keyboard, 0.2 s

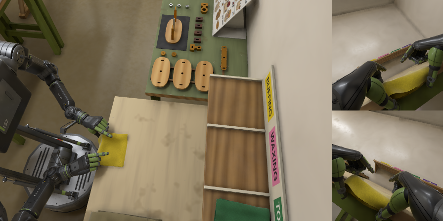R -295 1130 365, 81 48 33, 50 -87 5, 68, tips 15 -10 124, 15 103 125, 6 43 74, -10 40 66, -21 39 59. L -285 1130 463, 71 49 -52, -47 87 17, 68, tips 15 10 123, 15 -103 125, 7 -43 74, -10 -41 66, -21 -39 60. Base. Camera 1145, 0 88 47, 100 1 0

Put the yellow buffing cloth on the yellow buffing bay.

R> a5 r6 w1 x1 L> a5 r7
